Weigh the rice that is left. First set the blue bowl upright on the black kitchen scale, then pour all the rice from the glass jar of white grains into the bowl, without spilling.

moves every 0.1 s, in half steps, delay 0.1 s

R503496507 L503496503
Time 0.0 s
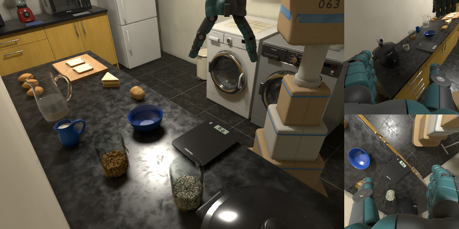C536 R534574436500600500599500490156t500404681i543593684m514593684r486593684l457593684e530472513 L644582355405530495504530595156t500597680i543407683m514407683r486407683l457407683e724584437

R502496509
R495500511500498502500
R488508518501496504500
R478516522503494505500 L501496504
R471522528504494507500
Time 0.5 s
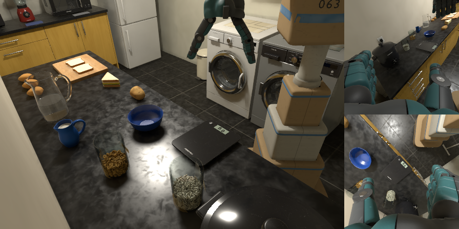C536 R531577438498600501600502492156t500404681i543593684m514593684r486593684l457593684e528475513 L644582355405530495504530595156t500597680i543407683m514407683r486407683l457407683e724584437

R464528532504492509500
R457536535504488511500
R450542538503488515500
R448546539504486517500
R446548539504486519500
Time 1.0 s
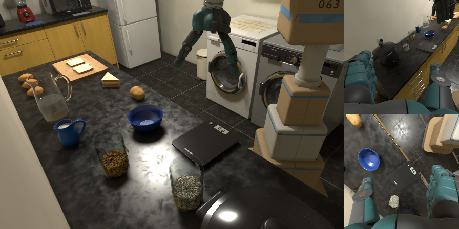C536 R518588444487599504599513503156t500404681i543593684m514593684r486593684l457593684e519489518 L644582355405530495504530595156t500597680i543407683m514407683r486407683l457407683e724584437

R444550538503486521500
R444552538501486523500e472566524
R445550534499488522500e468586538
R447548533496488524500e475588535
R450542529496490526500
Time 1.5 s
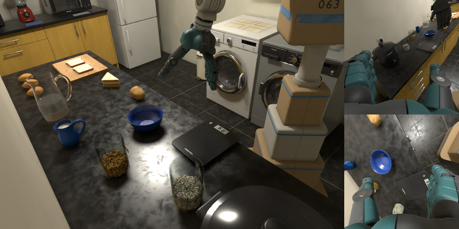C536 R503604451468595501594531515156t500404681i543593684m514593684r486593684l457593684e512506525 L644582355405530495504530595156t500597680i543407683m514407683r486407683l457407683e724584437

R459538525494492525500
R464534522493494523500
R469528519493496523500
R474524516493496523500
R478520513491498520500
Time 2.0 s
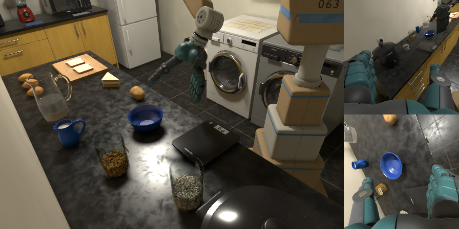C536 R492615454449586494584551518156t500404681i543593684m514593684r486593684l457593684e510527534 L644582355405530495504530595156t500597680i543407683m514407683r486407683l457407683e725584437

R483514512492500519500
R487510511492500515500
R491506510493500513500
R494502509495500511500
R497498505496502507500
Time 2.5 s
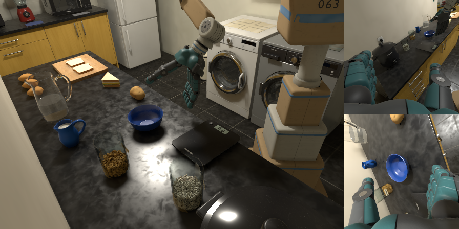C536 R488619456438578489576563515156t500404681i543593684m514593684r486593684l457593684e512540540 L644582355405530495504530595156t500597680i543407683m514407683r486407683l457407683e724584437

R499496504
R501496504500500502500
hold
R501494504
hold
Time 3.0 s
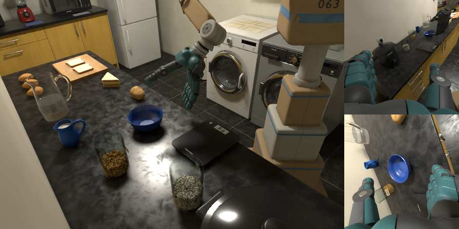C536 R488619456437577489575564514156t500404681i543593684m514593684r486593684l457593684e512542541 L644582355405530495504530595156t500597680i543407683m514407683r486407683l457407683e724584437

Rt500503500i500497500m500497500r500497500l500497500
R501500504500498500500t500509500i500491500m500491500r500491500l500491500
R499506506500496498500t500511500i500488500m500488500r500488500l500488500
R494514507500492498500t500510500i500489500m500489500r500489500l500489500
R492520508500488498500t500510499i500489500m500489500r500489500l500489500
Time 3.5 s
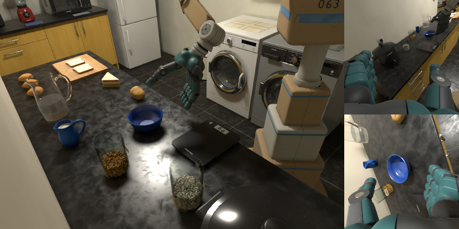C536 R487621457438577487576563517141t500414681i543581684m514581684r486581684l457581684e512542542 L644582355405530495504530595156t500597680i543407683m514407683r486407683l457407683e724584437

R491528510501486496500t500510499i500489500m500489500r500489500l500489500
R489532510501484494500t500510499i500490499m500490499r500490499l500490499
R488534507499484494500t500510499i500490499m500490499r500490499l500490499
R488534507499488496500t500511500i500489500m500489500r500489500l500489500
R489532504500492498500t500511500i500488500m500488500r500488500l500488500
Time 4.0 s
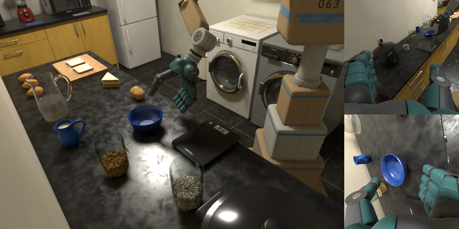C536 R483631458443580480575560527111t500428681i543565683m514565683r486565683l457565683e514543547 L644582355405530495504530595156t500597680i543407683m514407683r486407683l457407683e724584437

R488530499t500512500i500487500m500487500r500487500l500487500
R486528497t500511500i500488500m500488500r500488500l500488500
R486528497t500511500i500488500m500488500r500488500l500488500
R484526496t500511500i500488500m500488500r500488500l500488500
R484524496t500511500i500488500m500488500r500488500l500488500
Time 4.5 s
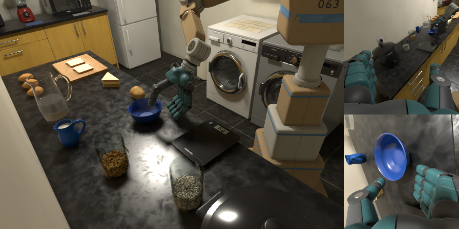C536 R479640457444580480575560528078t500443681i543546684m514546684r486546684l457546684e518558548 L644582355405530495504530595156t500597680i543407683m514407683r486407683l457407683e724583437

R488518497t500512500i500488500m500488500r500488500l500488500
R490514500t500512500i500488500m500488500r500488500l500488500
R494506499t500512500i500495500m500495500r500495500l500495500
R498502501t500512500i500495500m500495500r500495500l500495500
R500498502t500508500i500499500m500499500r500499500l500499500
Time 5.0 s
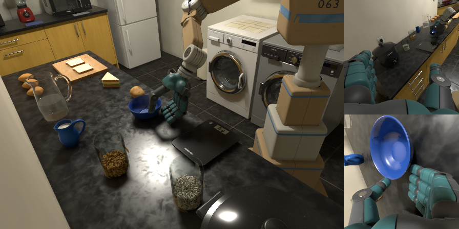C536 R476645455444580479575560528050t500457681i543533684m514533684r486533684l457533684e520564548 L644582355405530495504530595156t500597680i543407683m514407683r486407683l457407683e724584437

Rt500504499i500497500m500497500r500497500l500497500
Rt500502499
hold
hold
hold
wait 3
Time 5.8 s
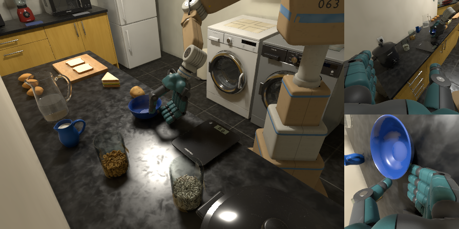C536 R476645455444580479575560528045t500459680i543530683m514530683r486530683l457530683e521564547 L644582355405530495504530595156t500597680i543407683m514407683r486407683l457407683e724584437

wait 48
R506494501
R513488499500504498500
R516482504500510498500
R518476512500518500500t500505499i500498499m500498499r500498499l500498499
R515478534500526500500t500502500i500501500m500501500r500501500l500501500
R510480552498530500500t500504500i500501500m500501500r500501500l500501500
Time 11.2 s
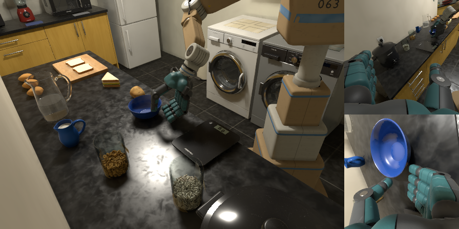C536 R479642457443580485578560521042t500462680i543529683m514529683r486529683l457529683e520563547 L644582355405530495504530595156t500597680i543407683m514407683r486407683l457407683e724584437

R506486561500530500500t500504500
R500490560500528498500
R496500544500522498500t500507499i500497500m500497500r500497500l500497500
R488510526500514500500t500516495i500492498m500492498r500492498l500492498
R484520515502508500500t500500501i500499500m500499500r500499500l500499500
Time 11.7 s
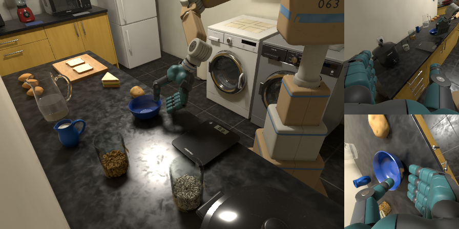C536 R479640470441581498581559502036t500467679i543529683m514529683r486529683l457529683e519558549 L644582355405530495504530595156t500597680i543407683m514407683r486407683l457407683e724583437

R482522506t500497502i500503501m500503501r500503501l500503501
R487516501
R493508503t500497501
Ri500501500m500501500r500501500l500501500
hold
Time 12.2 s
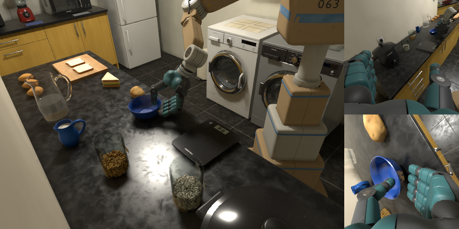C536 R475646471441581500581559500036t500468680i543530684m514530684r486530684l457530684e521563549 L644582355405530495504530595156t500597680i543407683m514407683r486407683l457407683e724584437

hold
R501496502
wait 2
R503494503
R503492505
R503492505
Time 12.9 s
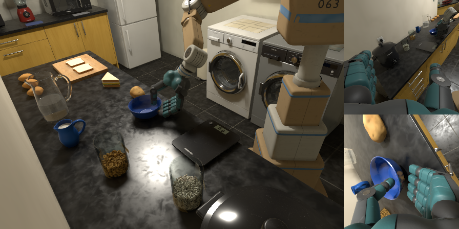C536 R475645471441581500581559500037t500467680i543530684m514530684r486530684l457530684e520563549 L644582355405530495504530595156t500597680i543407683m514407683r486407683l457407683e724583437

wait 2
Rt500502500i500498500m500498500r500498500l500498500
Rt500505500i500495500m500495500r500495500l500495500
Ri500495500m500495500r500495500l500495500
Rt500505500i500495500m500495500r500495500l500495500
Rt500505500i500495500m500495500r500495500l500495500
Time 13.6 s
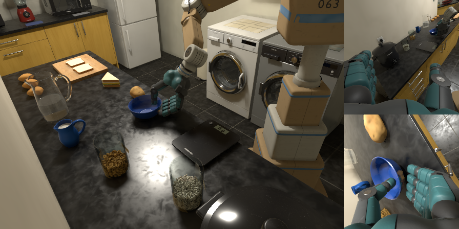C536 R475645471441581500581559501028t500471680i543525684m514525684r486525684l457525684e520562549 L644582355405530495504530595156t500597680i543407683m514407683r486407683l457407683e724583437

Rt500505500i500495500m500495500r500495500l500495500
Rt500505500i500495500m500495500r500495500l500495500
Rt500505500i500495500m500495500r500495500l500495500
Rt500505500i500495500m500495500r500495500l500495500
Rt500505500i500495500m500495500r500495500l500495500
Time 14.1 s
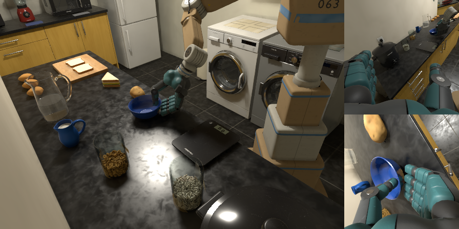C536 R475645471441581500581559501014t500478680i543517684m514517684r486517684l457517684e520562549 L644582355405530495504530595156t500597680i543407683m514407683r486407683l457407683e724583437

Rt500505500i500495500m500495500r500495500l500495500
Rt500505500i500495500m500495500r500495500l500495500
Rt500505500i500495500m500495500r500495500l500495500
Rt500505500i500495500m500495500r500501500l500495500
Rt500501499i500499499m500499499r500499499l500499499
Rt500508496i500496498m500496498r500496498l500496498
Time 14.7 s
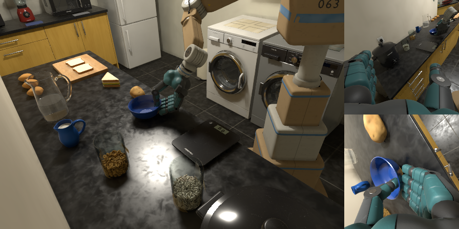C536 R475645471441581500581559501002t500483680i543511684m514511684r486511684l457511684e520562549 L644582355405530495504530595156t500597680i543407683m514407683r486407683l457407683e724583437

Rt500515493i500493497m500493497r500493497l500493497
Rt500519491i500492497m500492497r500492497l500492497
hold
Ri500492497m500492497r500492497l500492497
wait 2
R504490501
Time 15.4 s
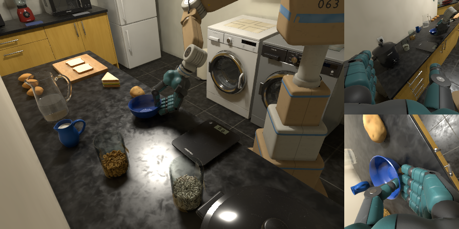C536 R475645471442581500581558501000t500485679i543510683m514510683r486510683l457510683e520562549 L644582355405530495504530595156t500597680i543407683m514407683r486407683l457407683e724584437

hold
hold
hold
R504486501
R508474500
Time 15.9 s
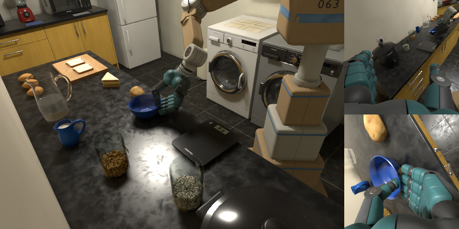C536 R475645471442581500581558501000t500485679i543510683m514510683r486510683l457510683e520561549 L644582355405530495504530595156t500597680i543407683m514407683r486407683l457407683e725584437

R516460493500496502500
R524452485500492502500
R534454477500484502500
R542462471500476502500
R550474464500470502500
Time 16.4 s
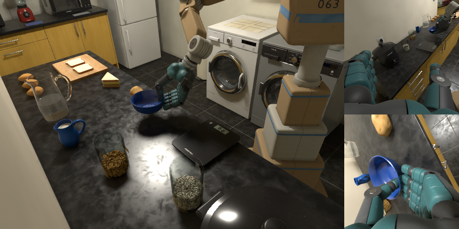C536 R482635466442581493580559510000t500485679i543510683m514510683r486510683l457510683e516551548 L644582355405530495504530595156t500597680i543407683m514407683r486407683l457407683e725583437

R553482459500466502500
R555488458500464502500
R555488460500462502500
R555488460500462502500
R555488460498462501500
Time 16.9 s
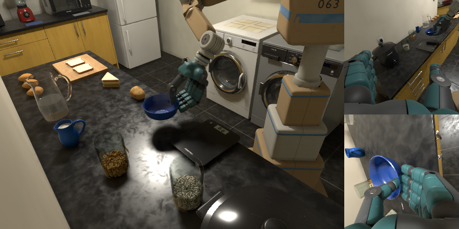C536 R497633454447581474572559536000t500485679i543510683m514510683r486510683l457510683e517555549 L644582355405530495504530595156t500597680i543407683m514407683r486407683l457407683e724584437

R555488460498462501500
R555488460498462501500
R555490460498464501500
R555488458500464502500
R555488458500464500500
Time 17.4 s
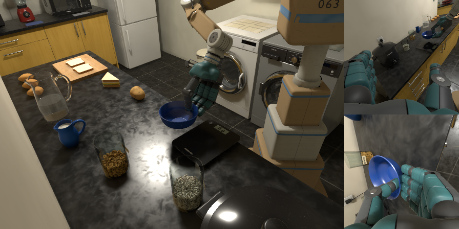C536 R511631441458580458555559558000t500485679i543510683m514510683r486510683l457510683e520562549 L644582355405530495504530595156t500597680i543407683m514407683r486407683l457407683e724584437

R552492461498464500500
R545500465498470501500
R540510470498476501500
R530520478498484500500
R522524487498492500500
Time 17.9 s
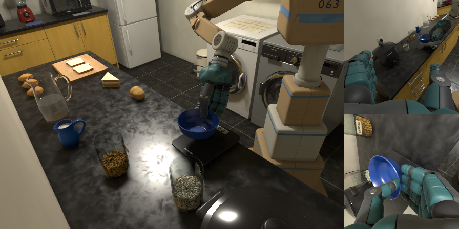C536 R522634432471581449539559571000t500485679i543510683m514510683r486510683l457510683e525574547 L644582355405530495504530595156t500597680i543407683m514407683r486407683l457407683e724584437

R514520493
R509510498
R504502501
hold
R501494502498500501500
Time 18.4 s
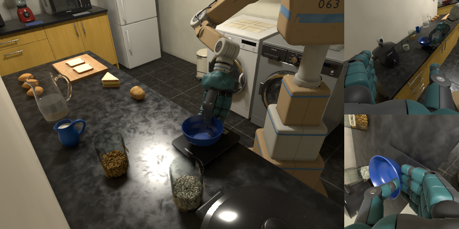C536 R524638430471581448539559571000t500485679i543510683m514510683r486510683l457510683e530581546 L644582355405530495504530595156t500597680i543407683m514407683r486407683l457407683e724584437

hold
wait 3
R503496503
R501496504
R501496504498500501500
hold
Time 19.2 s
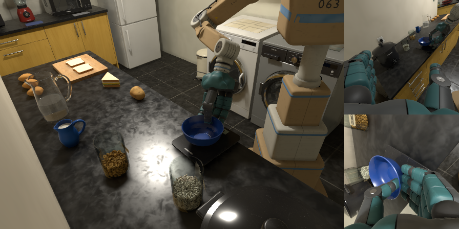C536 R524638430471580448538560571000t500485679i543510683m514510683r486510683l457510683e530581547 L644582355405530495504530595156t500597680i543407683m514407683r486407683l457407683e724584437

hold
hold
R501496502
R502502500
R501506502
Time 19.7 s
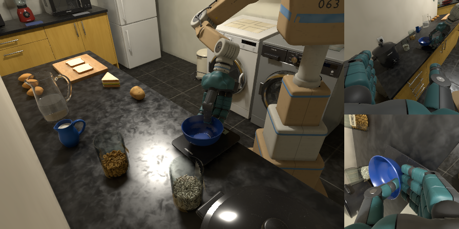C536 R524639430471580448538560570000t500485679i543510683m514510683r486510683l457510683e531582547 L644582355405530495504530595156t500597680i543407683m514407683r486407683l457407683e724584437

R503506503
R503504503
R503506503
R501506502
R501506502
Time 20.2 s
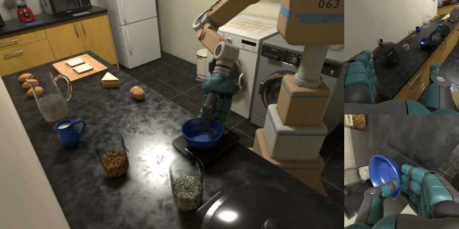C536 R524642430471580448538560570000t500485679i543510683m514510683r486510683l457509683e534585547 L644582355405530495504530595156t500597680i543407683m514407683r486407683l457407683e724584437

R501490502t500516493r500492496
hold
hold
hold
hold
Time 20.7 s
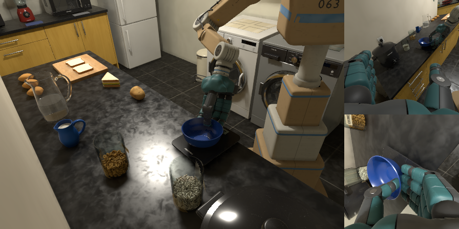C536 R524642430471580448538560570000t500486679i543509683m514509683r486509683l457509683e533584547 L644582355405530495504530595156t500597680i543407683m514407683r486407683l457407683e724584437

R503494503
R501496502500500500500t500508497i500496499m500496499r500496499l500496499
Rt500501500i500499500m500499500r500499500l500499500
Rt500499500i500501500m500501500r500501500l500501500
Rt500499500i500502500m500502500r500502500l500502500
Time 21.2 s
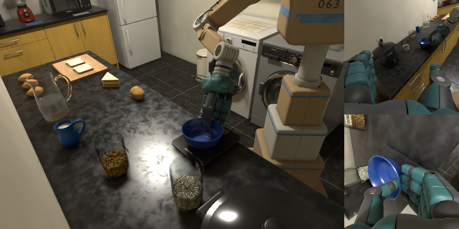C536 R524641430471580448538559571000t500484680i543510683m514510683r486510683l457510683e533584547 L644582355405530495504530595156t500597680i543407683m514407683r486407683l457407683e724584437

Rt500499499i500503499m500503499r500503499l500502499
Rt500498499i500503500m500503500r500503500l500503500
Rt500491499i500510500m500510500r500510500l500510500
Rt500483499i500515500m500515500r500515500l500515500
Rt500480500i500515500m500515500r500515500l500515500
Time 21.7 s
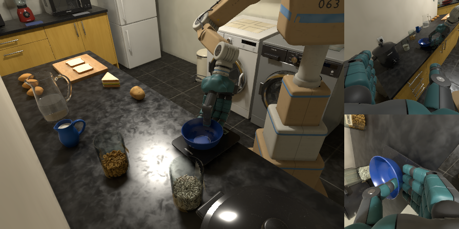C536 R524642430471580448538560571014t500478679i543517683m514517683r486517683l457517683e533584547 L644582355405530495504530595156t500597680i543407683m514407683r486407683l457407683e724584437

Rt500489500
Rt500497501
hold
R503492503
R506486508
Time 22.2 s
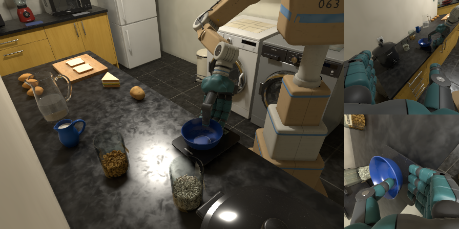C536 R524642430471580448538560570038t500466680i543530683m514530683r486530683l457530683e533584547 L644582355405530495504530595156t500597680i543407683m514407683r486407683l457407683e724584437

R507476512
R510464519
R510450519
R509438514
R505430505
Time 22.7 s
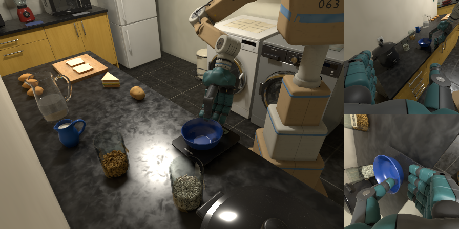C536 R526633434471580448538560570038t500466680i543530683m514530683r486530683l457530683e525571549 L644582355405530495504530595156t500597680i543407683m514407683r486407683l457407683e724584437

R500428498
R499438496
R499456496
R498472500
hold
